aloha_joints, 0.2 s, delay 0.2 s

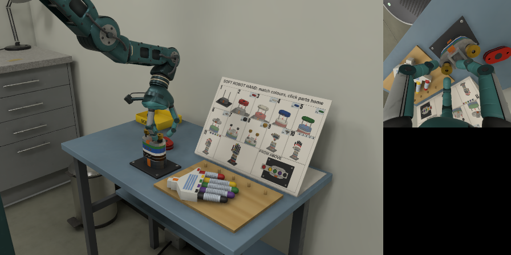R joints 10 35 40 -12 -113 -18, 474 -95 134, 1 -1 -100, 99 12 0, 41, tips 0 -29 152, 26 15 152, -25 14 152. Torso joints 831. Base. Camera -374 -760 590, 78 50 -38, 54 -84 -1
[0.178, 0.617, 0.691, -0.216, -1.969, -0.310, 0.28, 0.000, -0.029, 0.152, 0.026, 0.015, 0.152, -0.025, 0.014, 0.152, 0.831, 0.000, 0.000, 0.000]

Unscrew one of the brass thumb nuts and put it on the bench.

[0.321, 0.597, 0.730, 0.335, -1.945, 0.519, 0.28, 0.000, -0.028, 0.152, 0.026, 0.015, 0.152, -0.025, 0.014, 0.153, 0.831, 0.000, 0.000, 0.000]
